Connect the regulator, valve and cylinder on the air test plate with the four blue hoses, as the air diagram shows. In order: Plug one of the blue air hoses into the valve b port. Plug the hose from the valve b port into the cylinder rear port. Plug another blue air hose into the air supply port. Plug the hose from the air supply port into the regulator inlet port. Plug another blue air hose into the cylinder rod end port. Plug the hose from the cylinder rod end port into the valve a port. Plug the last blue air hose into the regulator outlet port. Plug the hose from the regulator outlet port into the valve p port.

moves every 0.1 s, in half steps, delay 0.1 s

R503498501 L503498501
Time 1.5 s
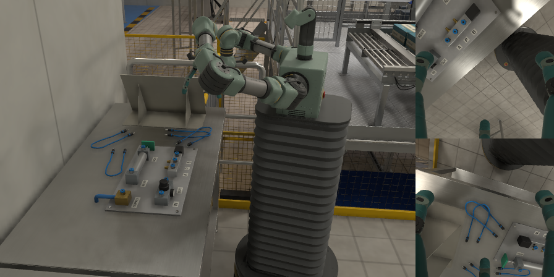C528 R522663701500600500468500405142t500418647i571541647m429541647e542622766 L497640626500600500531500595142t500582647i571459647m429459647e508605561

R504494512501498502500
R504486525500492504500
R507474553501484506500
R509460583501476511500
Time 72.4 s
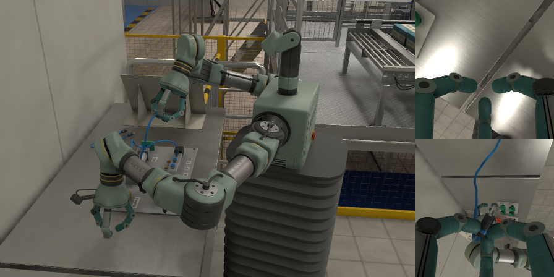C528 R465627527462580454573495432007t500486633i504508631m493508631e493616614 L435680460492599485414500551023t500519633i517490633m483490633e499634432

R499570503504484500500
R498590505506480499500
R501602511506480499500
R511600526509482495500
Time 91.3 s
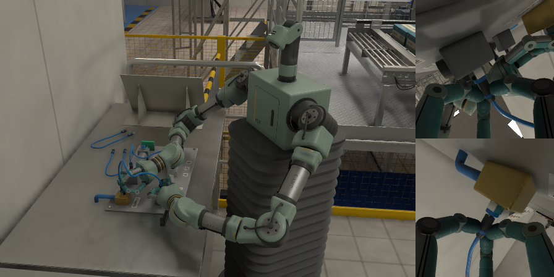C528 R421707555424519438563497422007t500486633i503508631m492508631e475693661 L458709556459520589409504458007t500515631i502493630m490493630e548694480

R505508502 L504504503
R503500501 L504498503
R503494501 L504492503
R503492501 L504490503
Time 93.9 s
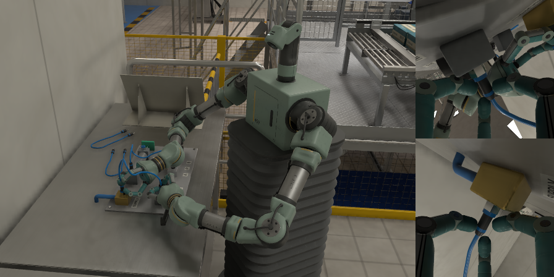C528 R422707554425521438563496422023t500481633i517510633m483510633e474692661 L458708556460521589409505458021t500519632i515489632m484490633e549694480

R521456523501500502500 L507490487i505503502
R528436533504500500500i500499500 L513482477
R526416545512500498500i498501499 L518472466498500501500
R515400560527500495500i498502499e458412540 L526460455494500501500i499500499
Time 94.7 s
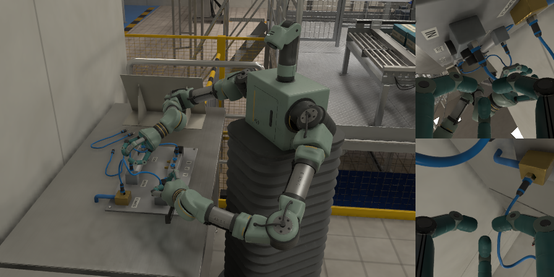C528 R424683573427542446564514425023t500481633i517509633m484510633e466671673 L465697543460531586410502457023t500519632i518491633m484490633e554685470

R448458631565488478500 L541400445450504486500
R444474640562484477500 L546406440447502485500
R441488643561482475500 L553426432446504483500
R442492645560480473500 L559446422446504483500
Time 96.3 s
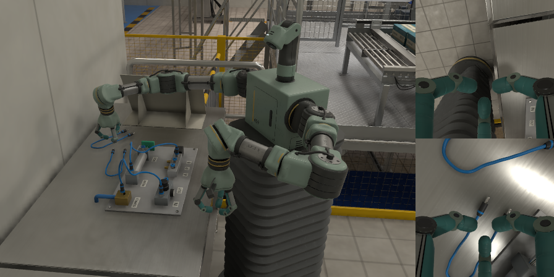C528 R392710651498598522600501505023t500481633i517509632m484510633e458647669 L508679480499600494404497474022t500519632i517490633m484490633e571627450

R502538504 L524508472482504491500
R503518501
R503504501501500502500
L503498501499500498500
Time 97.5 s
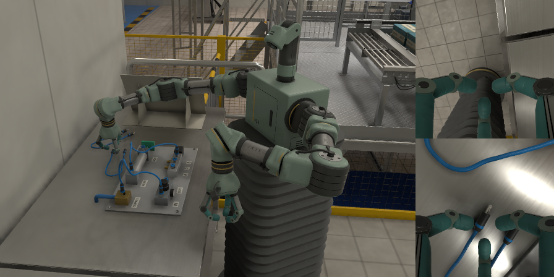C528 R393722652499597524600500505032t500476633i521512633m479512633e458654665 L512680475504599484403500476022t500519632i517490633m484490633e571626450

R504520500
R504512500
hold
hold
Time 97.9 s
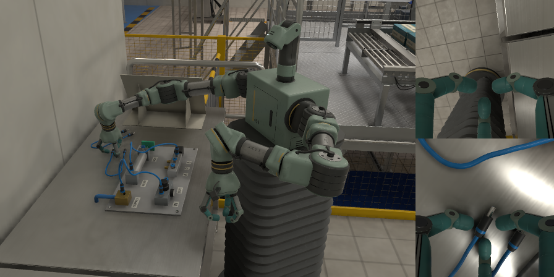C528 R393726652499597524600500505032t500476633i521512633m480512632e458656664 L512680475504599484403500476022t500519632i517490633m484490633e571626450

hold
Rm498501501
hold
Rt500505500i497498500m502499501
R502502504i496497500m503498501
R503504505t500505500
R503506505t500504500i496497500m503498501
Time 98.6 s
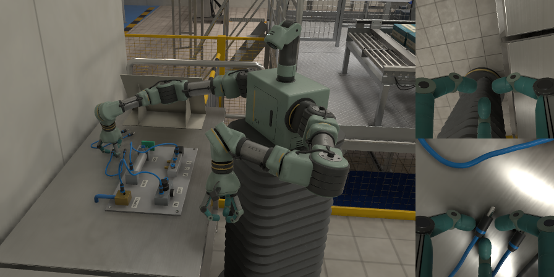C528 R393726652499597524600500505027t500479633i519511633m482511632e458656664 L512680475504599484403500476022t500519632i517490633m484490633e571626450

Rt500503500i496498500m503498501
R503506505t500503500i496498500
Rt500501500i495498500m502498502
Rt500501499i498498499m500499501
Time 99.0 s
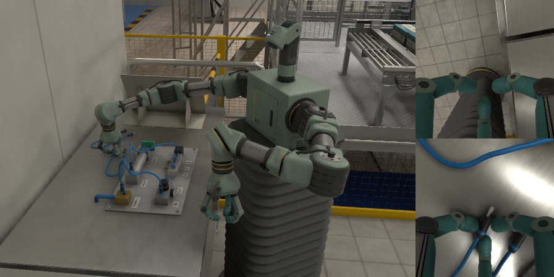C528 R393727652499597524600500505018t500483633i515509633m486508631e458657664 L512680475504599484403500476022t500519632i517490633m484490633e571626450

Rt500505496i494495494m505496497
Rt500509494i490493491m509494493
Rt500511493i487492489m512492491
Ri488492491m510493493
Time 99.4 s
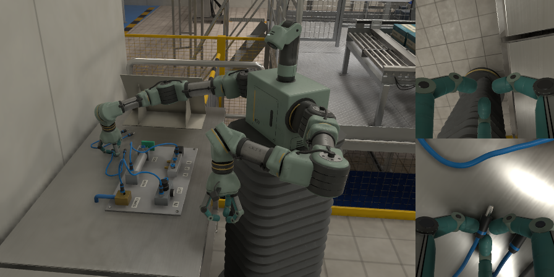C528 R393727652499597524600500505014t500483632i512508632m488508630e458657664 L512680475504599484403500476022t500519632i517490633m484490633e571626450

hold
R505502504i493491493
Rm508492494
hold
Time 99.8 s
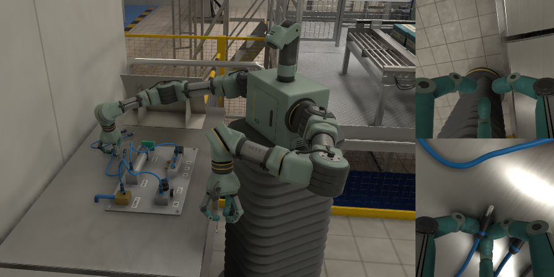C528 R393727652499597524600500505009t500484631i506508629m491508629e458657664 L512680475504599484403500476022t500519632i517490633m484490633e571626450

hold
R505492504t500517489i486487485m516488486 L504498495
R505478504501502502500t500523483i480483475m522485476 L506498490
R506448503499508507500t500523483i479483475m523484476 L510498479
R507418501496518513500t500520486i483484479m520485480e504458538 L514498470
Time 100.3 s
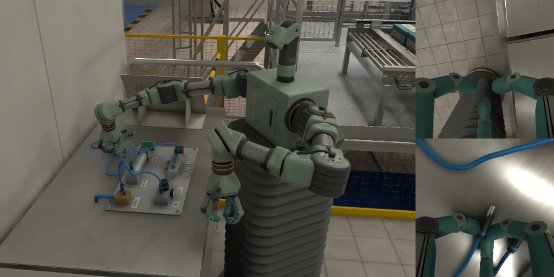C528 R393725652498597524600500504008t500485631i505508630m492508629e458656665 L512680473504599484403500476022t500519632i517490633m484490633e572626450

R511384499491534522500t500517489i486486484m517487485e508440554 L519498459
R515364499487550532500e516432566 L522496448
R518348500481564537500t500519487i484485481m518486482e523430571 L524496438e537506494
R521342501475572542500t500521485i482483477m521484478e530432570 L527498430
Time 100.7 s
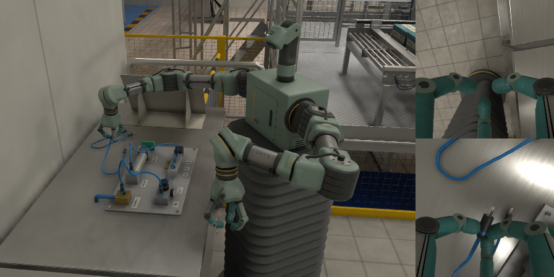C528 R394705652488597520597515482008t500485631i504509630m492508630e461647675 L515680466504599484403500476022t500519632i517490633m484490633e577628449

R519336501470576543500t500523483i480482474m523483475 L528498424
R518338500465578541500t500524482i479482472m524482473 L529498422498500501500
R518338500461578538500 L529498422
R520338499456576536500i478481471 L529498422
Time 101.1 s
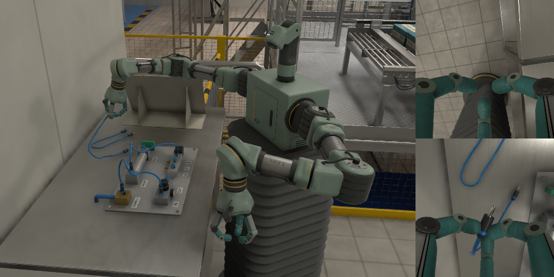C528 R396677652470595512571530437008t500486631i504509631m492509630e467635688 L520680452504599484403500476022t500519632i517490633m484490633e586629448

R520338499453574536500 L529498422
R520338499448574534500t500523483i479481473m523482474 L529496422
R518344495441576533500t500520487i483483479m520484480 L529496422
R519354485435574531500t500519487i483484480 L528496424
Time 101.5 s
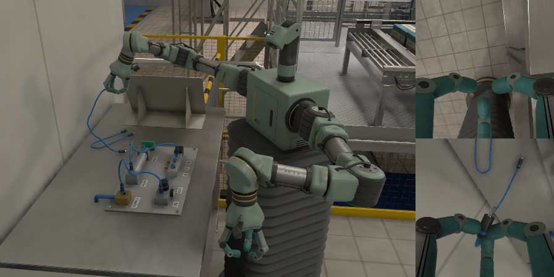C528 R399648651452588502528517406008t500486632i504509631m492509631e473625695 L525680438504599484403500476022t500519632i517490633m484490633e592632448

R519382459450544521500t500521484i481482476m522483477 L528498432
R519412432472508510500t500524481i479481471m524482472 L523498441
R516450401490478503500t500524480i478481470m525481471 L519498450
R515476391498468501500t500522484i481482475m522483476 L515498459
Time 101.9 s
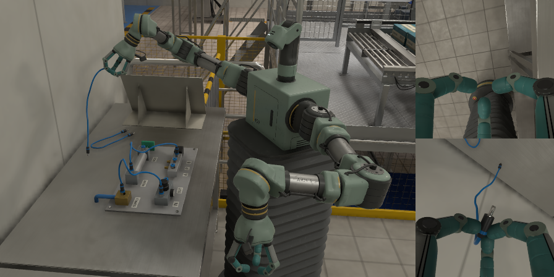C528 R402628643442581491505492400008t500486632i504509631m492509631e474619695 L529680426504599483403500476022t500519632i517490633m484490633e595633448

R513492403500470500500t500518488i484484481m518485482 L512498471
R511496431500478500500t500518487 L510496481
R509498466500486500500t500519487
hold
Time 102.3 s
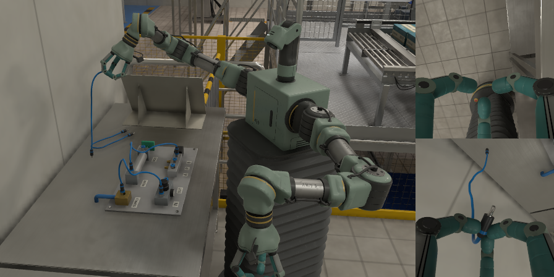C528 R403626626444581481522492403008t500486632i504509632m492509631e470616688 L531680420504599483403500476022t500519632i517490633m484490633e596633448

L502496504
hold
R501498502
hold
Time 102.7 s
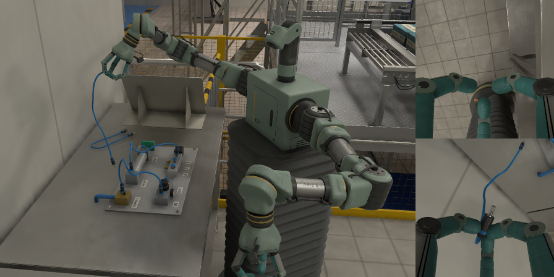C528 R404626625445581480523492403008t500486632i504509632m492509631e469616687 L531680420504598483403500476022t500519632i517490633m484490633e596633448

hold
hold
B500501498
B499504491
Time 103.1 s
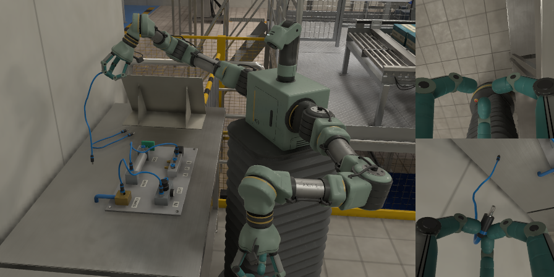C528 R404626625445581480523492403008t500486632i504509632m492509631e469616687 L531680420504598483403500476022t500519632i517490633m484490633e596633448

B499510479
B498516467
B498521456
L504500495 B497525446
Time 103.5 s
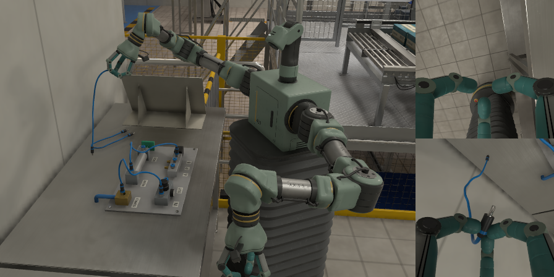C528 R409627634443581484516492402008t500486632i504509632m492509631e476616689 L521680420503598483401500483022t500519632i517490633m484490633e590633444

B497529438
B497532431
B497535425
B497536421
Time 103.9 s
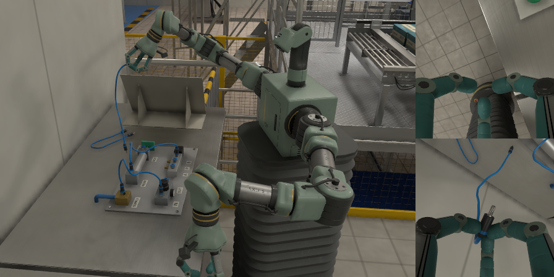C528 R426626653441581495498492400008t500486632i504509632m492509631e501616695 L495680421499598483400500502022t500519632i517490633m484490633e569633433

B497537420
B497537420
B496536422
B497534426
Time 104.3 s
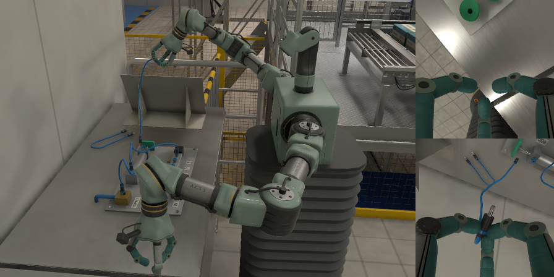C528 R451626672442581509474492404008t500486632i504509632m492509631e533616695 L464680431495599483403500525022t500519632i517490633m484490633e539633425

B497532432
B497528439
B497524448
B498519458
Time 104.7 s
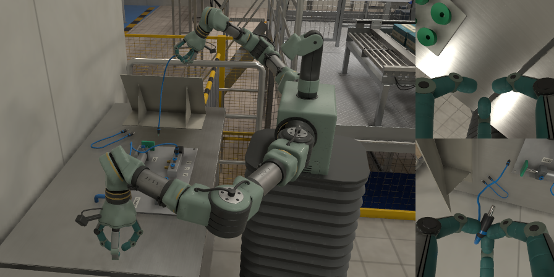C528 R474626682445581520456492410008t500486632i504509632m492509631e561616690 L441681443492599485410500543022t500519632i517490633m484490633e512633424

B498514469
B499509481
hold
hold
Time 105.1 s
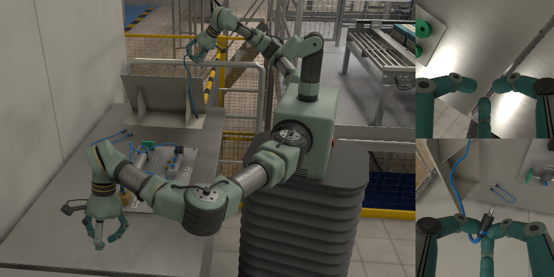C528 R484626686446581524449492414008t500486632i504509632m492509631e574616685 L432680450491599485414500550022t500519632i517490633m484490633e499633425

hold
hold
hold
hold
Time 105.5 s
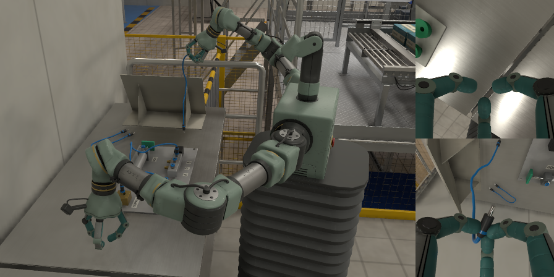C528 R484626686446581524449492414008t500486632i504509632m492509631e574616685 L432680450491598485414500550022t500519632i517490633m484490633e499633425

hold
hold
hold
hold
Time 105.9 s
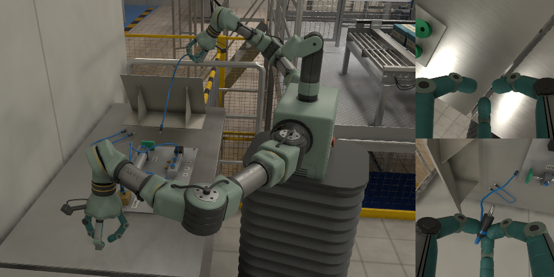C528 R484626686446581524449492414008t500486632i504509632m492509631e574616685 L432680450491598485413500550022t500519632i517490633m484490633e499633425

hold
hold
hold
hold
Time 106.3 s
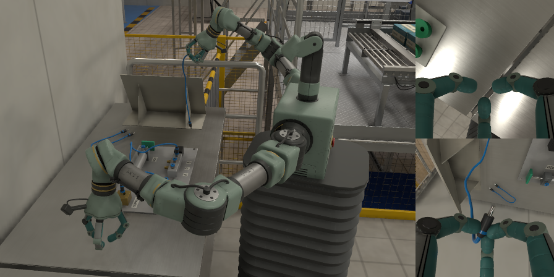C528 R484626686446581524449492414008t500486632i504509632m492509631e574616685 L432680450491598485413500550022t500519632i517490633m484490633e499633425

hold
hold
hold
hold
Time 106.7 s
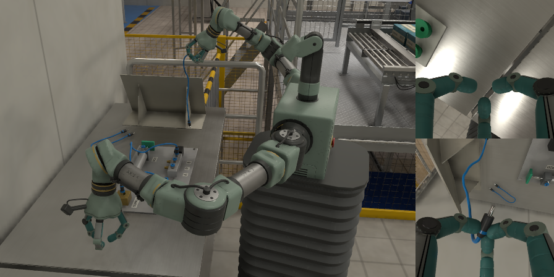C528 R484626686446581524449492414008t500486632i504509632m492509631e574616685 L432680450491598485413500550022t500519632i517490633m484490633e499633425

hold
hold
hold
hold
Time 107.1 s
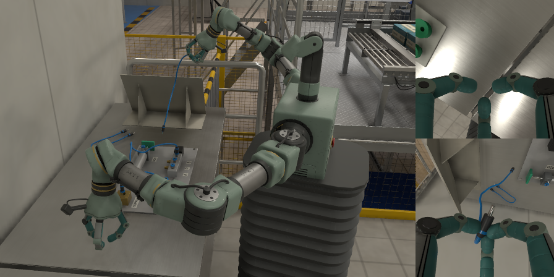C528 R484626686446581524449492414008t500486632i504509632m492509631e574616685 L432680450491598485413500550022t500519632i517490633m484490633e499633425

hold
hold
R505498484500496500500
R510498463501492497500
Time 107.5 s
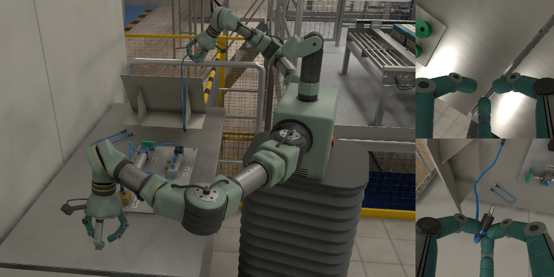C528 R484626686446581524449492414008t500486632i504509632m492509631e574616685 L432680450491598485413500550022t500519632i517490633m484490633e499633425

R515496429500486496500
R520496400501478493500
R521496372500472491500
R522496356501468488500t500520486i483483479m520484480
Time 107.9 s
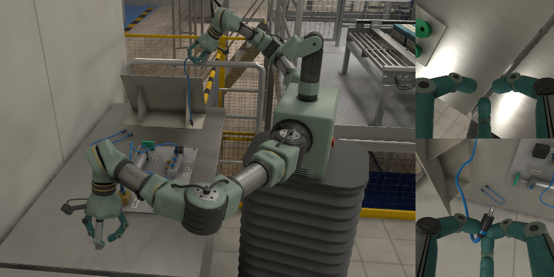C528 R486626675446582520456494410008t500486632i504509632m492509631e574614684 L432680450491598485413500550022t500519632i517490633m484490633e499633425

R518496349499468489500t500522483i481482475m522483476
R513498347499466489500t500524481i479481471m524482472
R506498346498466492500t500525480i478480469m525481470
R497498346498466492500
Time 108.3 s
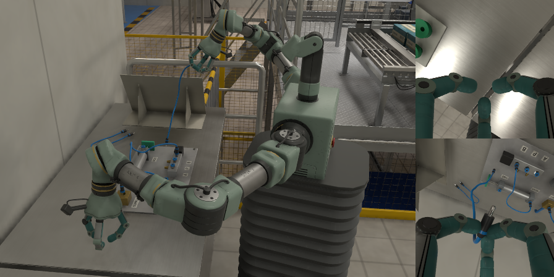C528 R489626649449585511474496404007t500486632i504509632m492509631e569608681 L432680450491598485413500550022t500519632i517490633m484490633e499633425

R492496346499468494500
R490496345499468494500t500522484i480482475m522483476
R488498346500468496500t500519487i484484480m519485481
R488498346498466496500
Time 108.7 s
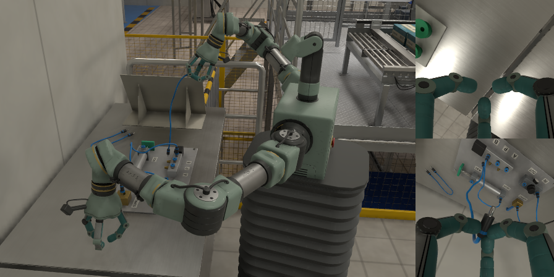C528 R487626621452587501494497400007t500487632i504509632m492509631e555600672 L432680450491598485413500550022t500519632i517490633m484490633e499633425

R489498348496466497500e407486425
R489496348496466497500t500520485i483483478m520484479e407492417
R489496348496466497500t500520486i483483479m519484480e410494409
R489498348497466499500t500519487i484484480m519485481e414498403
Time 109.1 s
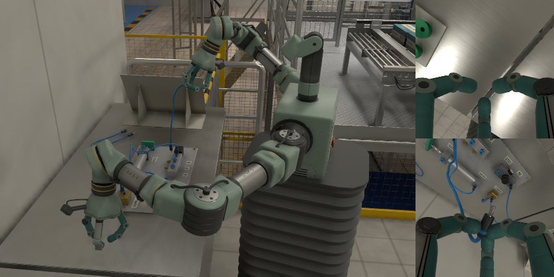C528 R485626592455589490514496401008t500486632i504509632m493509631e539595659 L432680450491598485413500550022t500519632i517490633m484490633e499633425

R488498346496468500500
R488496346496468502500
R489496348496468502500t500521484i481483476m521483477
R488496351496466502500t500523482i479481473m523482474
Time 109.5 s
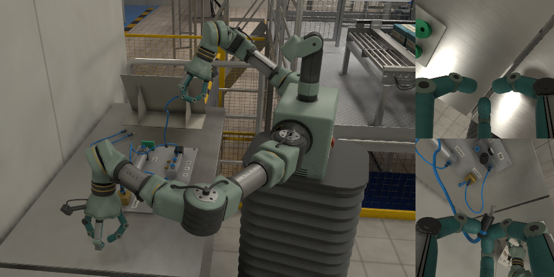C528 R482626564459589480534495406008t500486633i504509632m493509631e525594640 L432680450491598485413500550022t500519632i517490633m484490633e499633425

R478498358495466503500t500525480i478480469m525481470e437534388
R465498372494466505500e441546391
R446506400494466505500
R433516427494466505500
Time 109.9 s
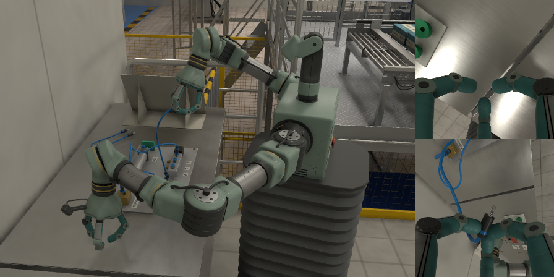C528 R477626538463588470553493415007t500487632i504509632m492509631e514597620 L432680450491598485413500550022t500519632i517490633m484490633e499633425

R433540458494466505500
R445562481493468508500
R468586499493470508500
R490600507493472508500t500522483i480482474m522483475
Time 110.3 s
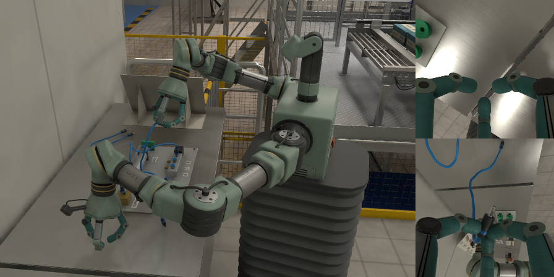C528 R465632527468586460570492429007t500487632i504509632m493509631e507611610 L432681450491599485414500550022t500519632i517490633m484490633e499633425

R511604521498478505500t500519487i484484480m519485481
R524600537505484502500
R536590556512492496500
R544584572516496492500e512552557
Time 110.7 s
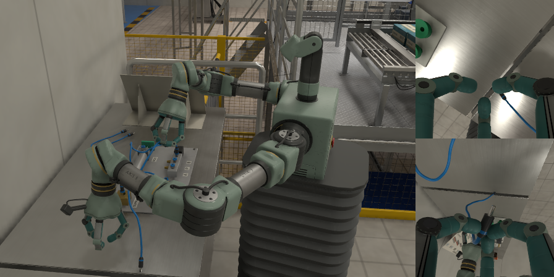C528 R466653531473585455580494440008t500486633i504509632m493509631e505629617 L432680450491599485414500550022t500519632i517490633m484490633e499633425

R551578581517500489500e516538561
R553578585519500488500t500521484i481483476m521483477e520530564
R554576587519500488500t500523482i479481473m523482474e522522560
R552576588520500487500t500525480i478480469m525481470e523524558
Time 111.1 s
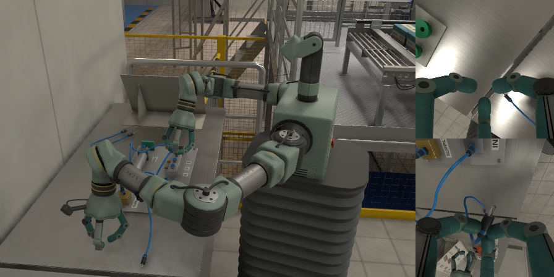C528 R474668545478591464580496440007t500486632i504509632m492509631e508637628 L432680450491599485413500550022t500519632i517490633m484490633e499633425

R553572585520500487500e526524559
R551572581519500488500e526528550
R547566577519500488500t500523482i479481473m523482474
R545562574517500489500i480481473
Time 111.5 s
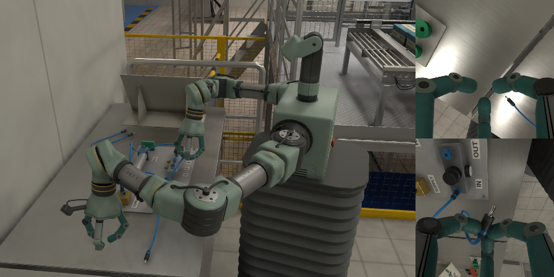C528 R483682560485596475580497440007t500487632i504509632m492509631e512641639 L432680450491599485413500550022t500519632i517490633m484490633e499633425

R541560566517500489500t500519486i483483479m519484480
R538552559514500493500i484484480m519485481
R529538543511500494500
R520526530507500496500
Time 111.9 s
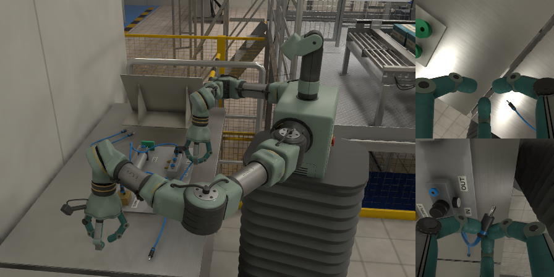C528 R490692572490598484580498440008t500486633i504509632m493509632e517644647 L432680450491598485413500550022t500519632i517490633m484490633e499633425

R513512516505500497500
hold
hold
hold
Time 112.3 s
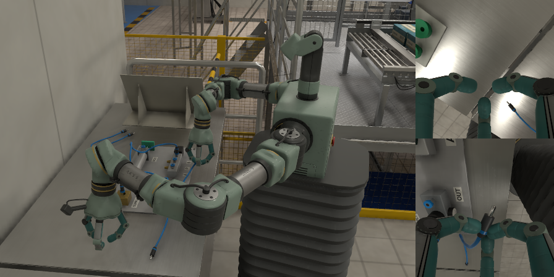C528 R492695575492599487580498439008t500486633i504509632m493509632e519645649 L432680450491599485413500550022t500519632i517490633m484490633e499633425

hold
hold
R502498504
hold
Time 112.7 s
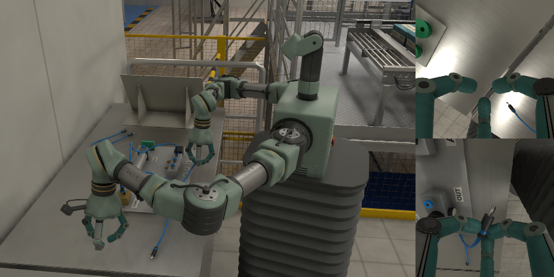C528 R492695575492599487580498439008t500486633i504509632m493509632e519645649 L432680450491599485413500550022t500519632i517490633m484490633e499633425

hold
R504496503
hold
hold
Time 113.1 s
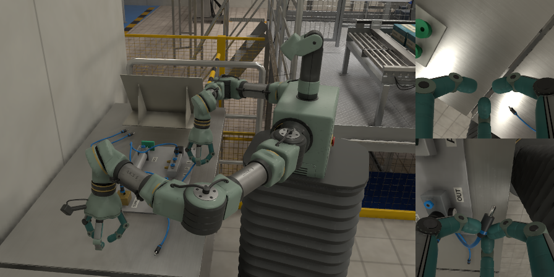C528 R492695575492599487580498440008t500486633i504509632m493509632e519645649 L432680450491598485413500550022t500519632i517490633m484490633e499633425

hold
hold
hold
hold
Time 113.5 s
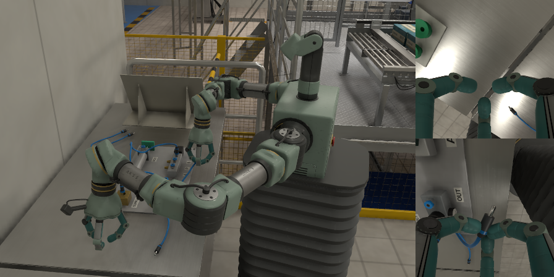C528 R492695575492599487580498439008t500486633i504509632m493509632e519645649 L432680450491599485413500550022t500519632i517490633m484490633e499633425

hold
hold
hold
hold
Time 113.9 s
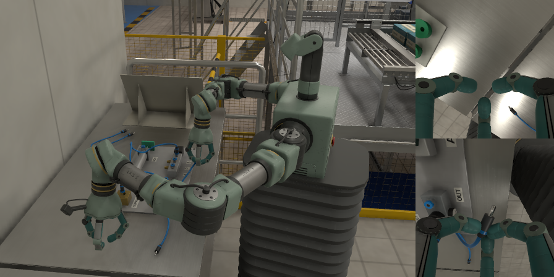C528 R492695575492599487580498439008t500486633i504509632m493509632e519645649 L432680450491599485413500550022t500519632i517490633m484490633e499633425

L512504514500498500500t500505500i504498500m495498500
L523512531498496501500
L541528558498492501500
L558540581498488501500
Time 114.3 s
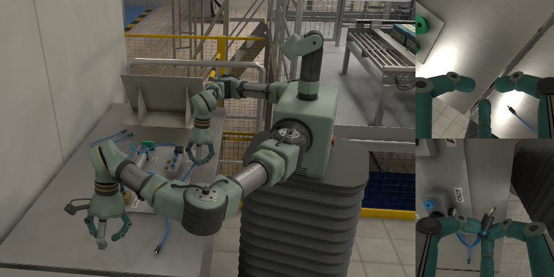C528 R492695575492599487580498439008t500486633i504509632m493509632e519645649 L434682453491598485413500549030t500524632i520489633m480489633e499633425

L573554602498484501500
L580560614496482500500
L584564619496480500500
L581566618496480500500
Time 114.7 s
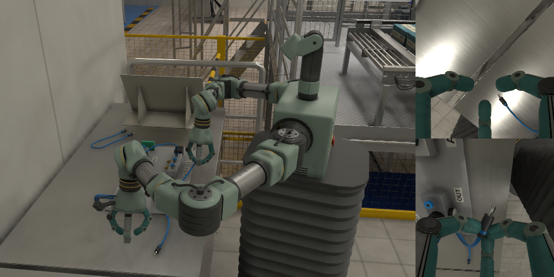C528 R492695575492599487580498439008t500486633i504509632m493509632e519645649 L445691468492598482409500542032t500524632i521488633m479488633e497635427

L577570609498482501500
L568572596498484501500
L552574570
L535572545500492500500
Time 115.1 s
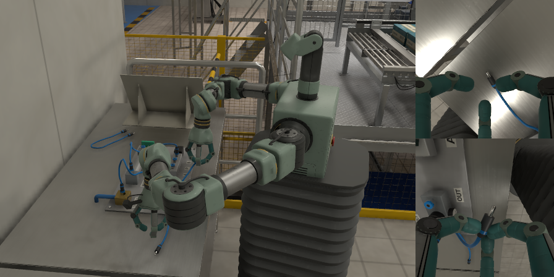C528 R492695576492599487580498439008t500486633i504509632m493509632e519645649 L459705490493597479405500530032t500524632i521488633m479488633e489638435

L519560524500496500500
L510542511
L505522502
hold
